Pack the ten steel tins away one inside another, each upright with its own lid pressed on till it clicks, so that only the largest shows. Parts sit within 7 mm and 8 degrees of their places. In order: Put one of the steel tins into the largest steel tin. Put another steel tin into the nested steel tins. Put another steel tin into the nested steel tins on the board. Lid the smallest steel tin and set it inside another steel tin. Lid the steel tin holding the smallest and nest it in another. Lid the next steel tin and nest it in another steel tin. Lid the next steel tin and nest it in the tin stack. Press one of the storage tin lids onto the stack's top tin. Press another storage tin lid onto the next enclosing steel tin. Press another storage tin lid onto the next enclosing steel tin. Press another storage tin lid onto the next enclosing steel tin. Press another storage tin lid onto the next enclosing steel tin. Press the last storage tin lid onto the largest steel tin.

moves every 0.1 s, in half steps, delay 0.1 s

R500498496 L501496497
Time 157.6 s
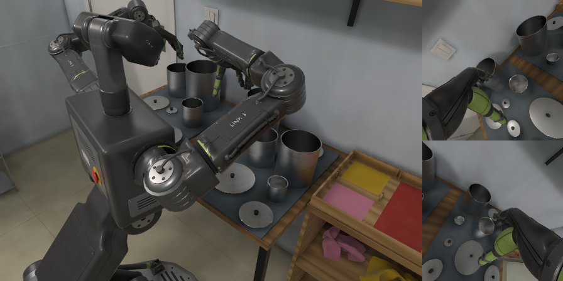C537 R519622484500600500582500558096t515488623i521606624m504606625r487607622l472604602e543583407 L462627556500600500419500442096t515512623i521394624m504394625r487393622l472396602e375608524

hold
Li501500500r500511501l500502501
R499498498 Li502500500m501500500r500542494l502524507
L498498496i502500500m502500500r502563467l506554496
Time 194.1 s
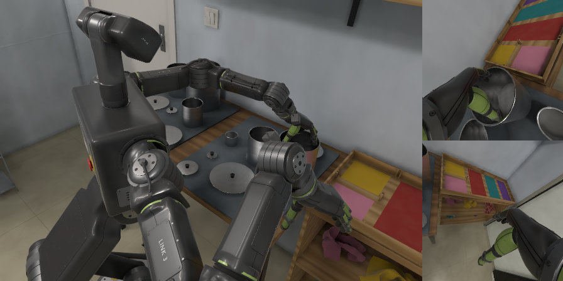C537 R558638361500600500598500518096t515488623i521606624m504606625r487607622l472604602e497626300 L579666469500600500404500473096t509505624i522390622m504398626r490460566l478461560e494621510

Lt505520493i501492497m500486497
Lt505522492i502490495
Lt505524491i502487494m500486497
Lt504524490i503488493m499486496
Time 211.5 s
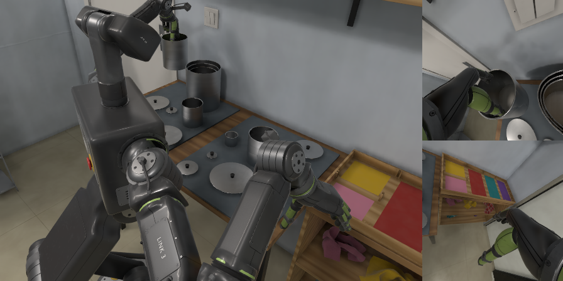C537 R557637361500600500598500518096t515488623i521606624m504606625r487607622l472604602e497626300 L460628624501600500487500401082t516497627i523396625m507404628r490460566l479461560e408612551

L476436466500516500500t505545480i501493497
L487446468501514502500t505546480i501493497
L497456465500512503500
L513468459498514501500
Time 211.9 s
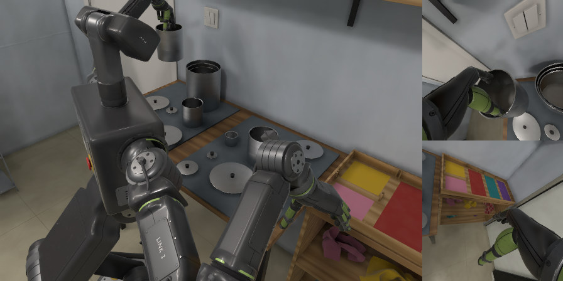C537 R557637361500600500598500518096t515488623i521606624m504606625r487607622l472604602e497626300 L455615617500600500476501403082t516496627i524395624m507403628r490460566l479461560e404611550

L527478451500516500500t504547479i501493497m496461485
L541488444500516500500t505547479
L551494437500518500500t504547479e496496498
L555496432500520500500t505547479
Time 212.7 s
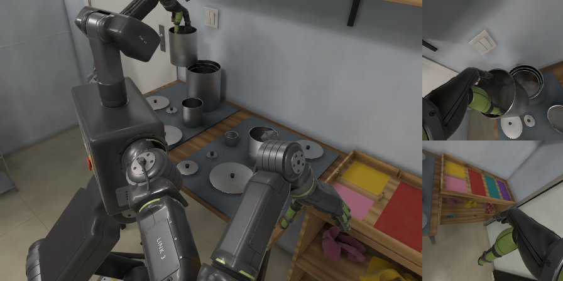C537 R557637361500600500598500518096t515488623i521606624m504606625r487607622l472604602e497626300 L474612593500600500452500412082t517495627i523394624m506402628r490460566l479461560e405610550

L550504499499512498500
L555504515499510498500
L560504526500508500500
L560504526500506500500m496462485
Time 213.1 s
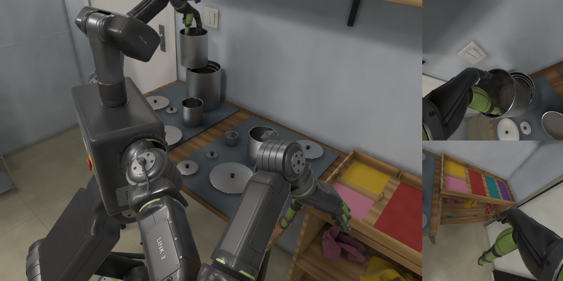C537 R557637361500600500598500518096t515488623i521606624m504606625r487607622l472604602e497626300 L485613594501600500445500416082t517495627i524394624m506402628r490460566l479461560e412608551

L551504520
L531510512
L513516505e499500498
L501512502t504547479
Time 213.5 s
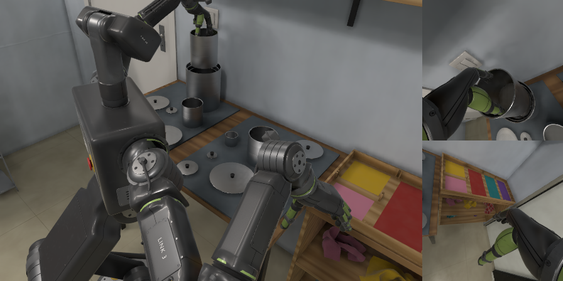C537 R557638361500600500598500518096t515488623i521606624m504606625r487607622l472604602e497626300 L495616598500600499444499417082t517495627i524394624m506401628r490460566l479461560e421606551

L497500500502500499500
Lm495462485
hold
Lt505547479
Lm495463485
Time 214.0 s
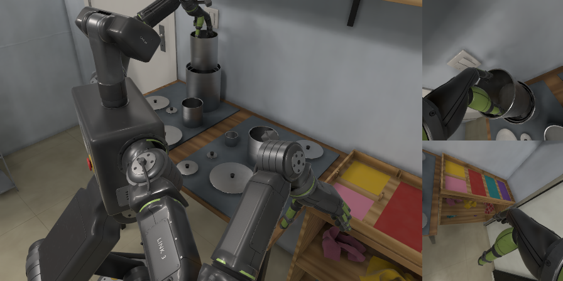C537 R557637361500600500598500518096t515488623i521606624m504606625r487607622l472604602e497626300 L495617599500600500444500417082t516495627i524394624m506401628r490460566l479461560e420606551

Lt505547478i501493496
Lm496463485
hold
L499498498t504547478i501492496
L494510499501500502500
L492522499500500503500
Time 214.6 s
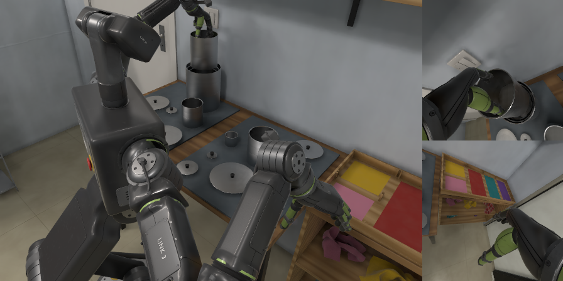C537 R557637361500600500598500518096t515488623i521606624m504606625r487607622l472604602e497626300 L495617599500600500444500417083t516496627i524395624m506402628r490460566l479461560e420606551

L493530500i501491495
L497532500t505546479m497464485
L499528498
L499520496t506545480i502490495
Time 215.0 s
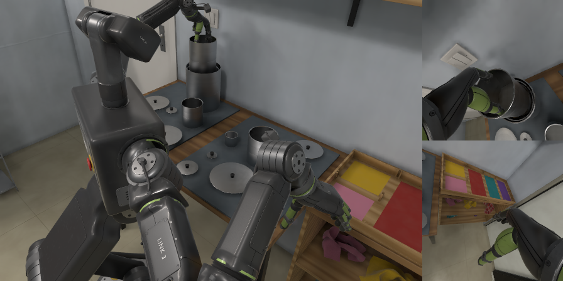C537 R557637361500600500598500518096t515488623i521606624m504606625r487607622l472604602e497626300 L494624599499600500444499417083t516495627i524394624m506401628r490460566l479461560e417609552

L498514497
L499512498t506545481i502490495
L499506498
L499500498t506545481i502490495m497464486
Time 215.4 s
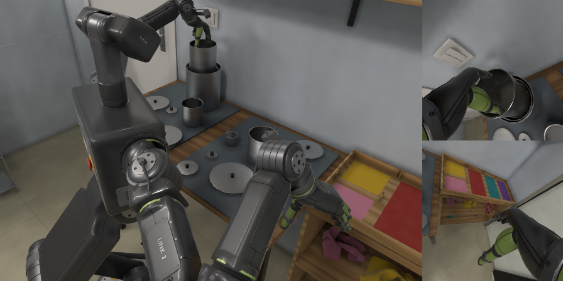C537 R557637361500600500598500518096t515488623i521606624m504606625r487607622l472604602e497626300 L493628598499600500444499417082t517495627i524393624m506401627r490460566l479461560e416611552

Lt505545481m497464486
Li501491495
Lt504546481
hold
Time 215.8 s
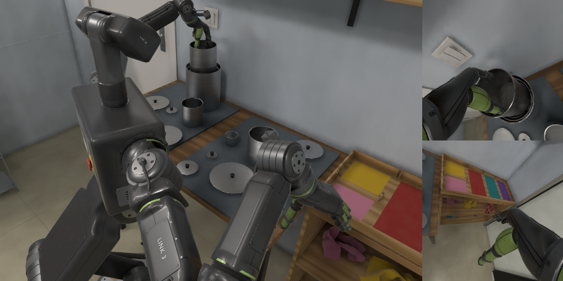C537 R557637361500600500598500518096t515488623i521606624m504606625r487607622l472604602e497626300 L493629598499600500444499417082t517494627i524393624m506400627r490460566l479461560e416611552

hold
Li501491495
L500504500501500502500t504547480
L501522502
L503542500500500503500t504547480
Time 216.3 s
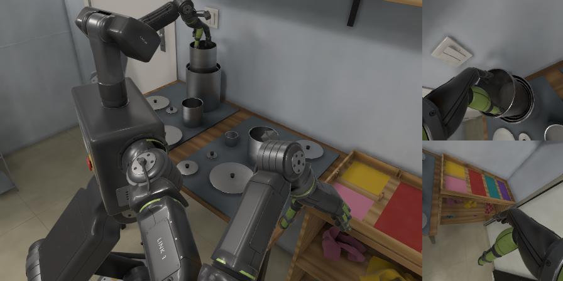C537 R557637361500600500598500518096t515488623i521606624m504606625r487607622l472604602e497626300 L494630599498600500444499417082t516493627i524393624m506400627r490460566l479461560e416611552

L502558499500500503500
L500570497t504547479
L499580496
L499582496
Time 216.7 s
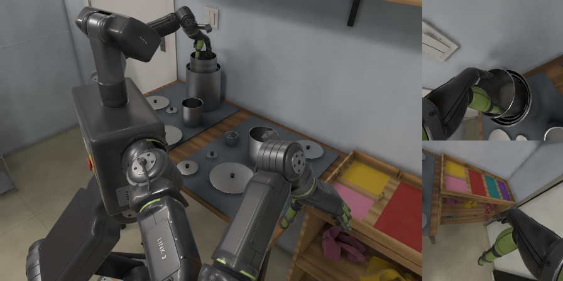C537 R557638361500600500598500518096t515488623i521606624m504606625r487607622l472604602e497626300 L494644599497600500444498417082t516494627i524393624m506400627r490460566l479461560e413615552

L499580498m498464486
L498570501t504546480
L498560501e490508497
L497544500t505546481i500490495e494502499
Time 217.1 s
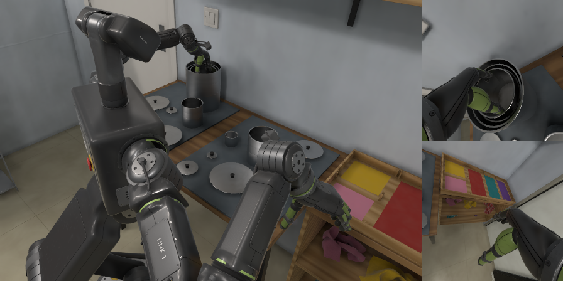C537 R557637361500600500598500518096t515488623i521606624m504606625r487607622l472604602e497626300 L494661599497600500444498417083t516494627i524393624m506399628r490460566l479461560e410619552

L499528498t506546481
L500514500t506545481
hold
Lt504546481m497466485
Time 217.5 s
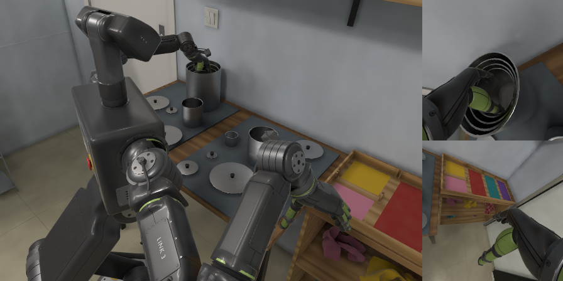C537 R557637361500600500598500518096t515488623i521606624m504606625r487607622l472604602e497626300 L494667599497600500444498417083t517493627i524392623m506399628r490460566l479461560e410620552

hold
Li500491495
Li500491495m497466486
Li500492495
L498500501
Lm498466486
Lt504545481
Lt504545482i501492496
hold
Lt501525493i500502500m499486495
L500498500t499508496i500512501m500503497
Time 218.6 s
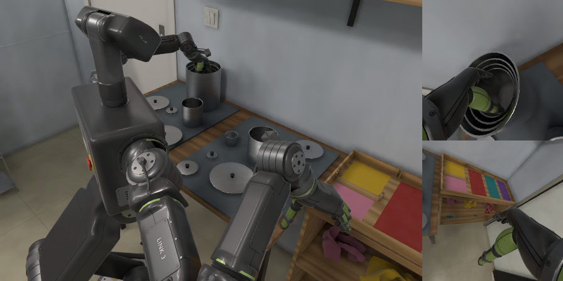C537 R557638361500600500598500518096t515488623i521606624m504606625r487607622l472604602e497626300 L494667599497600500444498417082t516493627i524392623m506399627r490460566l479461560e410620552

L501498502t499505497i500514502m500507499
L501498502t500502497i500512500m500511499
Lt500496499i500511500m500512500
L500494500t500492500i500512500m500512500
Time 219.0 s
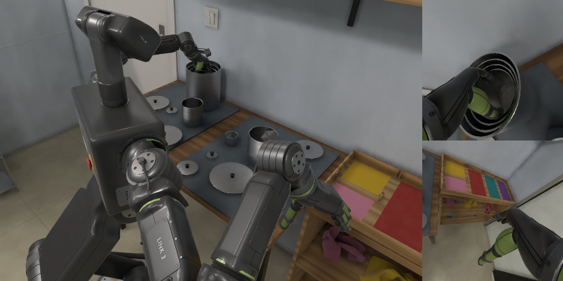C537 R557638361500600500598500518096t515488623i521606624m504606625r487607622l472604602e497626300 L494667599497600500444498417072t515495625i524407625m506409625r490460566l479461560e410620552

L498488501t500490500i500512500m500512500
L498476501t500491500i500512500m500512500
L497466500t500491500i500512500m500512500
L499452498t500491500i500511500m500505500
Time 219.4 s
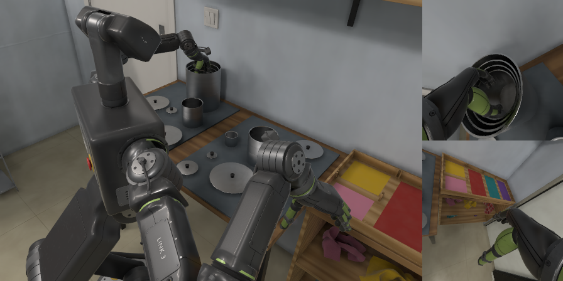C537 R557637361500600500598500518096t515488623i521606624m504606625r487607622l472604602e497626300 L494664600497600500444498417047t515485625i524422625m506425625r490460566l479461560e410620552

L500442497t500491500i500506500m500504500
L502434499t500496500i500503500
L501434502t500500499m500501500
L503438500t501489497i499507498m500506498r500500498l500500498
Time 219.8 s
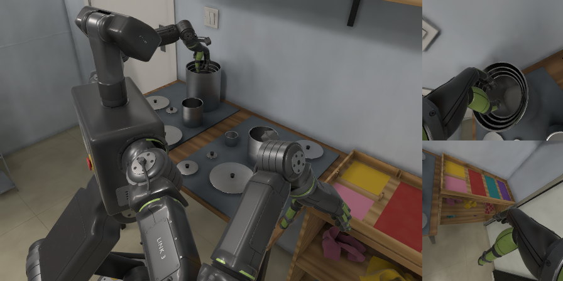C537 R557637361500600500598500518096t515488623i521606624m504606625r487607622l472604602e497626300 L494653600497600500444498417028t515475625i524432626m506432625r490460566l479461560e411617552

L506444491t500498500i500501500m500501500r500500499l500500499
L514454471502500499500m500499500r500500501l501500500
L520464449r500500501l500500501
L528468429e509482499
